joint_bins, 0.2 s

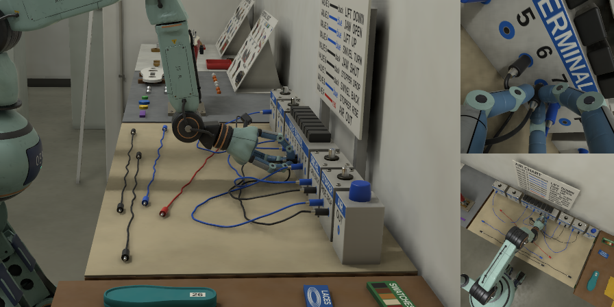R joints 6 57 106 -8 -61 62, 655 -49 834, 94 2 -34, 19 -86 48, 8, tips 0 -12 145, 9 5 144, -11 7 145. Torso joints 280. Base. Camera 401 -1763 1344, 7 96 -28, 100 -6 2

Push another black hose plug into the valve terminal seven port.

128 128 126 128 130 128 15 128 128 128 128 128 128 128 128 128 128 128 128 128
